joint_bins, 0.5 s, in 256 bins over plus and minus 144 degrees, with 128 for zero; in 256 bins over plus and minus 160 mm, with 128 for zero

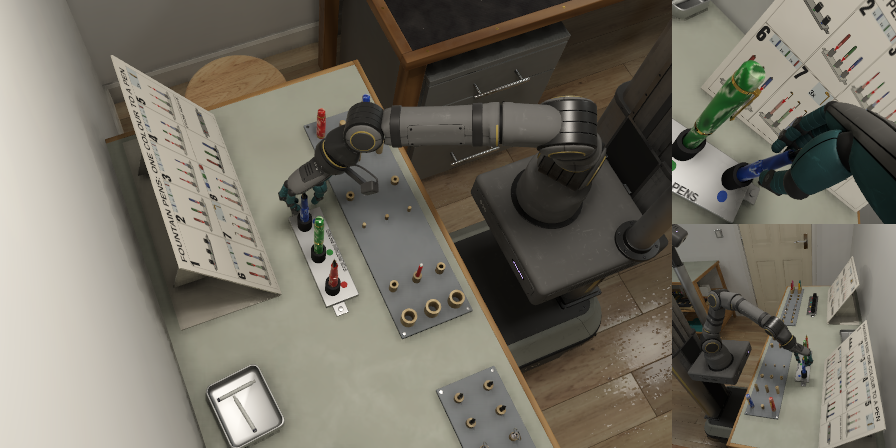R joints -33 24 -59 90 37 45 -28, 560 -93 961, -2 0 -100, 99 -14 -2, 21, tips 13 23 105, 18 56 106, 4 56 105. Torso joints 434. Base. Camera 776 476 2148, -19 -39 -90, -92 38 3

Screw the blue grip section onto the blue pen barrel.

152 141 143 105 140 159 89 67 128 128 128 128 128 128 128 128 128 128 128 128 128
